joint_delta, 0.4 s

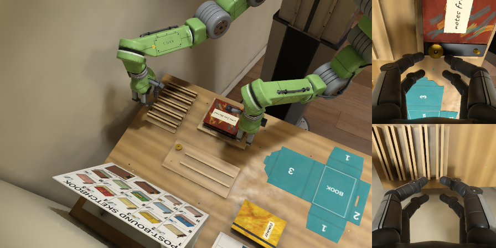R joints 14 -13 75 46 127 139 101, 498 -295 124, 0 0 -100, 98 21 0, 20, tips 19 -18 146, 18 18 147, -18 18 146, -18 -18 146. L joints -26 -17 32 103 104 165 143, 363 68 67, 0 1 -100, -97 -23 0, 34, tips 15 25 146, 18 -25 147, -18 -25 146, -18 25 147. Torso joints 764. Base. Camera 780 252 1014, -28 -36 -89, -66 75 -9

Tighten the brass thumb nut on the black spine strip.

R501500500500500500499500t500500500i500500500m500501500r500500500 L504490528485523485405498t509498499i500500500m500500500r500500500 B500500500
